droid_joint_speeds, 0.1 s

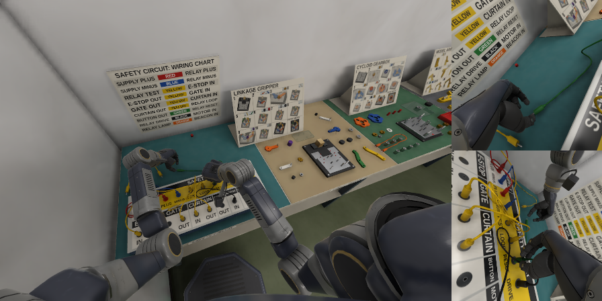R joints -6 5 -16 103 10 -68 -36, 449 -32 83, 22 -14 -97, 59 81 2, 6, tips 15 37 124, 24 58 126, 6 58 126, -10 41 65, -21 39 58. L joints -24 29 40 72 9 -69 -37, 576 142 45, -5 -12 -99, -93 36 0, 13, tips 15 -27 124, 15 -66 125, 6 -44 74, -10 -40 66, -21 -39 60. Torso joints 703. Base. Head -11 52. Camera 109 -14 708, 61 -12 -78, -19 -98 0

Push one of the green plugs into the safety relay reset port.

[0.00, -0.01, 0.00, -0.03, 0.00, 0.04, 0.00, 1.00, 0.000, 0.000, 0.000, 0.000, 0.000, 0.000, 0.000, 0.000, 0.000, 0.000, -0.001, -0.015, 0.005, 0.004, -0.012, 0.02, -0.02, 0.00, -0.11, 0.03, 0.11, -0.05, 0.87, 0.000, 0.000, 0.000, 0.000, 0.000, 0.000, 0.000, 0.000, 0.000, 0.000, 0.000, 0.000, 0.000, 0.000, 0.000, 0.000, 0.000, 0.000, 0.00, 0.00, 0.00]
